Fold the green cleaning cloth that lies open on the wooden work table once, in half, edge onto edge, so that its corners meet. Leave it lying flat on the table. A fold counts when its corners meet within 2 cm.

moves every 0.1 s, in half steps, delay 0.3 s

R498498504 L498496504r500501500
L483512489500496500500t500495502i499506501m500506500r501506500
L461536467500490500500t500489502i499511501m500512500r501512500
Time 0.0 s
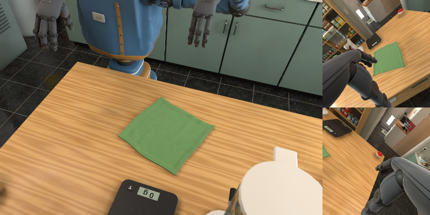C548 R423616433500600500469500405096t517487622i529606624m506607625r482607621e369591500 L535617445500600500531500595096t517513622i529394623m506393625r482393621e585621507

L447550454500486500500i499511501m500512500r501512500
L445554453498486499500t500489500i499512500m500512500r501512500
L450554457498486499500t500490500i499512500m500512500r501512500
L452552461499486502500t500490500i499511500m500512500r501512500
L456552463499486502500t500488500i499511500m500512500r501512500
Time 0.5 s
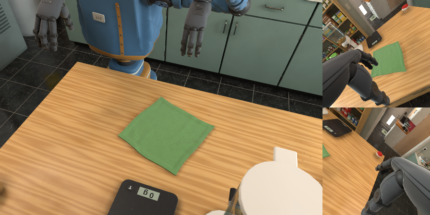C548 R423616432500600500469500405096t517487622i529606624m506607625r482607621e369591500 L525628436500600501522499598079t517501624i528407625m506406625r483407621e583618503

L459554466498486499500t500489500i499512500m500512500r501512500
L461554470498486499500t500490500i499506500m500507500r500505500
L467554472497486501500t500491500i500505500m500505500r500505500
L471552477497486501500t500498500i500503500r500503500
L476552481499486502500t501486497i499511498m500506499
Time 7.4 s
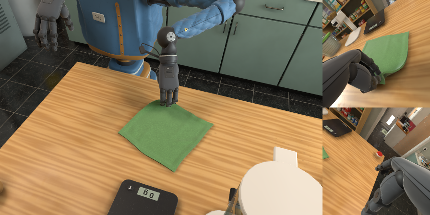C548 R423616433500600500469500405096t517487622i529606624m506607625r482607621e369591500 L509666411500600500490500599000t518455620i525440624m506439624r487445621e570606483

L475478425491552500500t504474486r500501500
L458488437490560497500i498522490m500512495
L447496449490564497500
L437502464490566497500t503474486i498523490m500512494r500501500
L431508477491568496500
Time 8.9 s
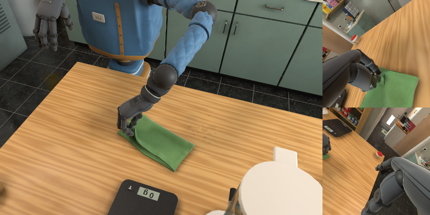C548 R423616433500600500469500405096t517487622i529606624m506607625r482607621e369591500 L479672384497599487595506529000t519453620i525440625m506445624r487448621e540609461

Lr500501500
Lt503475486i498524489m500509496
L498492504t501485493i499517493m500505498r500497500
L498488504t499501500i499508497m500500499r499494500
L500490504t498517503i500495499m500490500r499487500
Lt498523503i501492499m500486500r499485500
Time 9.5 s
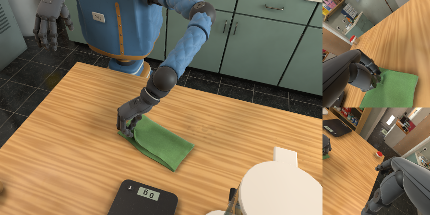C548 R423616433500600500469500405096t517487622i529606624m506607625r482607621e369591500 L479672384497599487595507529000t519454620i525440625m506445624r487448621e540609461

Lt498523503i501489500m500486501
Lt499511501i501494500m500494501
Lt500502500
L496492503i500501500m500502500
L491476500t500498500
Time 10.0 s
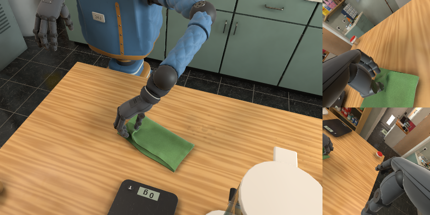C548 R423616433500600500469500405096t517487622i529606624m506607625r482607621e369591500 L479671384497599487596507529030t516477624i526431625m506430624r486432621e540609461

L485460499
L482452500t500499500
L487454500
L491470500
L496488503
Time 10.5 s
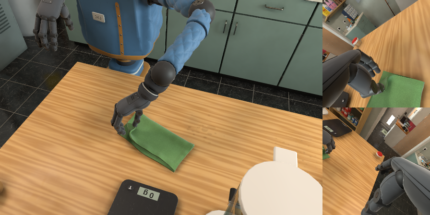C548 R423616433500600500469500405096t517487622i529606624m506607625r482607621e369591500 L477665384497599487596506529027t517475624i525432625m506432624r485431621e538606461

hold
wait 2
L494502504
L464526500
L437550496
L446552496498500499500e448522479
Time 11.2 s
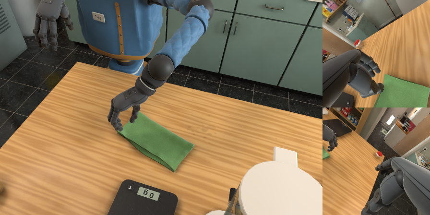C548 R424616433500600500469500405096t517487622i529606624m506607625r482607621e369591500 L476661383497599487596507529027t517475623i525432625m506432624r485431621e537604460

L471542499e460506487
L490524502e475504492
L495512502e481508493
hold
hold
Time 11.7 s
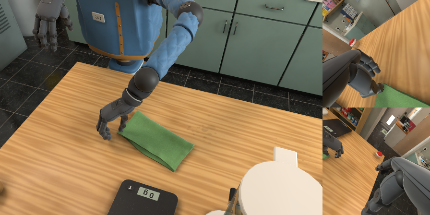C548 R423616432500600500469500405096t517487622i529606624m506607625r482607621e369591500 L465673382498599487596506529027t517475623i525432625m506432624r485431621e528607457

hold
L498474504i500499500m500499500e498500499
L499444506t501502500i500497500m500496500r500497500e504486504
L500420509t501509500i501491500m500491500r499491500e504476504
L501410512t500514500i501486500m500486500r499488500e505476507
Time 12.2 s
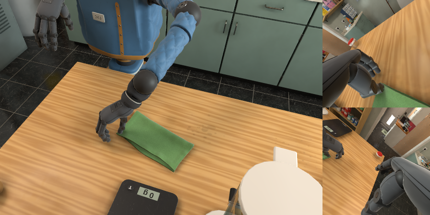C548 R423616433500600500469500405096t517487622i529606624m506607625r482607621e369591500 L465673381498599487596506529027t516475623i525432625m506432624r485431621e527607457

L503408517t500518500i502483500m500483500r498483500
L505416525t500518500i502482500m500482500r499484500
L506424532t500519500i501484500m500482500r498481500
L507436535t500517499i502483500m500482500r498482500
L506452532t500514498i501487499m500486500
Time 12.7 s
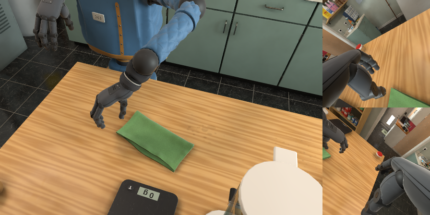C548 R424616433500600500469500405096t517487622i529606624m506607625r482607621e369591500 L465652384497599486596507529058t517490624i527416625m506415625r484416621e531597460

L506466528r499492499
L503480517i500497499r500496499
hold
hold
hold
